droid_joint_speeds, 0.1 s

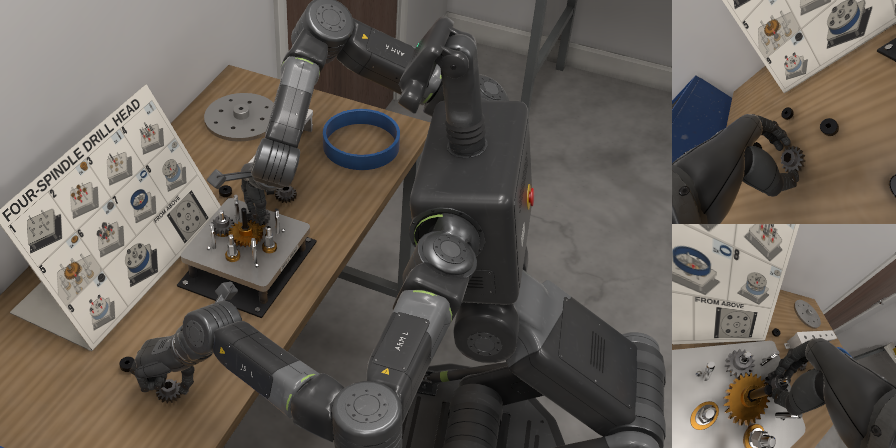R joints 126 -1 -104 97 -83 106 -29, 431 18 102, 1 0 -100, 52 -85 1, 19, tips 14 29 124, 24 62 125, 6 64 125, -10 43 56, -22 42 51. L joints 115 85 -109 116 70 -55 34, 480 394 27, 0 1 -100, -100 6 0, 40, tips 15 -20 124, 24 -74 125, 7 -74 125, -10 -40 66, -21 -39 60. Torso joints 183. Camera -45 1357 1391, 17 -71 -68, -97 -23 0

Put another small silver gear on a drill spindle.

[0.00, 0.00, 0.00, 0.00, 0.00, 0.00, 0.00, 0.76, -0.002, -0.039, 0.007, 0.004, 0.032, 0.005, 0.000, 0.032, 0.006, 0.000, 0.000, 0.000, 0.000, 0.000, 0.000, 0.00, 0.00, 0.00, 0.00, 0.00, 0.00, 0.00, 0.59, 0.000, 0.000, 0.000, 0.000, 0.000, 0.000, 0.000, 0.000, 0.000, 0.000, 0.000, 0.000, 0.000, 0.000, 0.000, 0.000]
